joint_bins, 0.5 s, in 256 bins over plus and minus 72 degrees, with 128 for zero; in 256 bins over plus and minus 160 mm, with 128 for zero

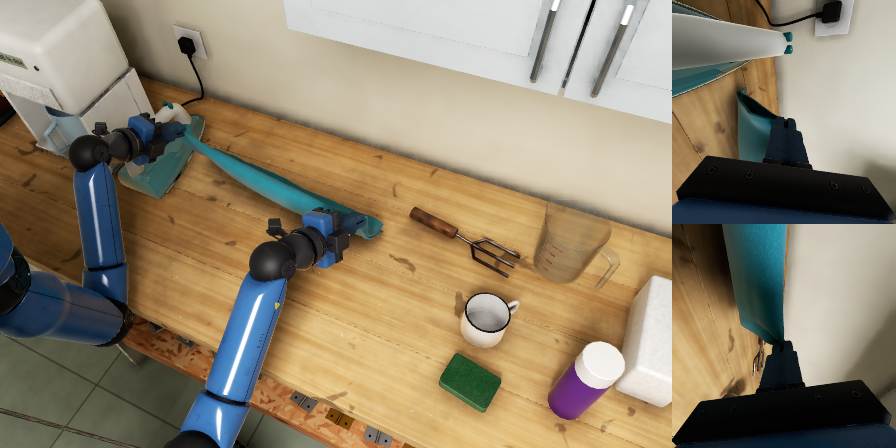R joints -49 38 77 -22 -53 90, 620 302 167, 79 44 -43, 16 52 84, 3. L joints 74 11 123 32 -79 -126, 337 681 169, 70 54 -46, 47 14 87, 3. Torso joints 642. Camera 434 -278 1001, 14 57 -81, 94 -33 -6

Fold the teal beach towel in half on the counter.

125 106 155 133 103 124 0 142 109 138 128 111 115 0 128
